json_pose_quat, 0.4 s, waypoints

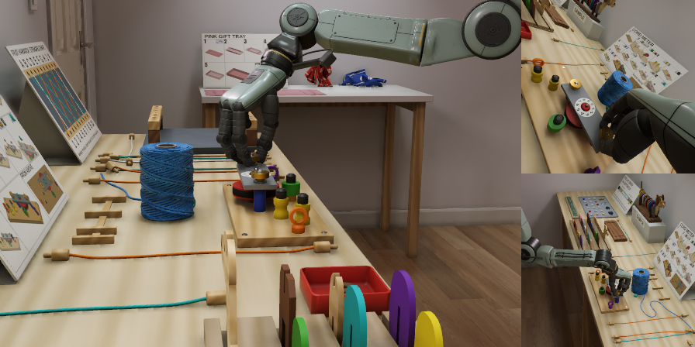R 625 -10 82, -1 0 -100, 79 62 -1, 17, tips 16 37 148, 33 72 150, 8 73 149, -14 52 67. Camera 514 1229 318, 7 -97 -21, -100 -8 1
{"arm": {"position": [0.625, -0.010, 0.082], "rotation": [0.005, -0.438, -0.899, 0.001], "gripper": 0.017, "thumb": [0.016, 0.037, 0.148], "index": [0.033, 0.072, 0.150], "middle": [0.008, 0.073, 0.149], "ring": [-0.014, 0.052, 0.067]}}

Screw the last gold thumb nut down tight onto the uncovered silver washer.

{"arm": {"position": [0.626, -0.008, 0.081], "rotation": [-0.001, -0.642, -0.767, 0.002], "gripper": 0.001, "thumb": [0.028, 0.073, 0.134], "index": [0.028, 0.054, 0.143], "middle": [0.007, 0.060, 0.143]}}
